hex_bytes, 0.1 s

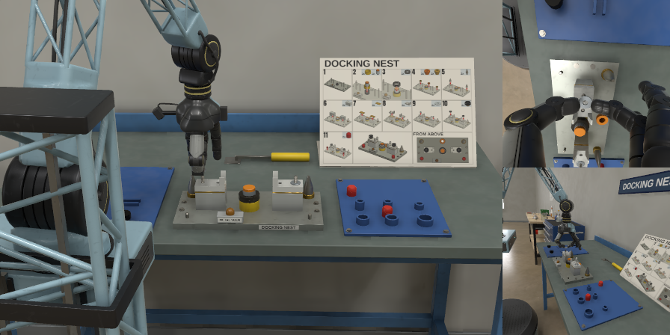R -126 645 1478, -1 100 1, 5 -1 100, 16, tips 0 -22 158, 30 95 176, 0 17 160, -30 94 176. Base. Camera 750, 0 40 92, 100 1 0

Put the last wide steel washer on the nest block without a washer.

7F87FA809800800800FDE800800800800800800800800800800800800800800800
